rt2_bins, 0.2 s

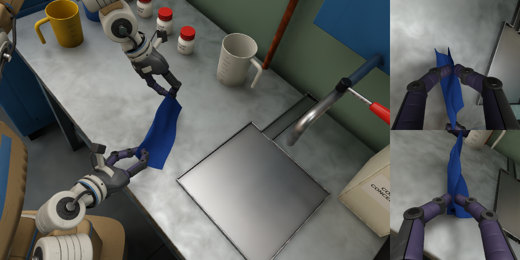R 325 233 849, 45 79 -41, 88 -33 33, 0, tips 0 -11 147, 0 5 148. L 383 387 892, 48 0 -88, 82 -37 45, 0, tips 0 4 145, 0 -10 146. Camera 402 -98 1490, 7 54 -84, 99 5 12

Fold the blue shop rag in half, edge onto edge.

0 122 129 140 128 144 140 255 128 128 128 128 128 128 117 133 130 127 154 142 255 128 128 128 128 128 128
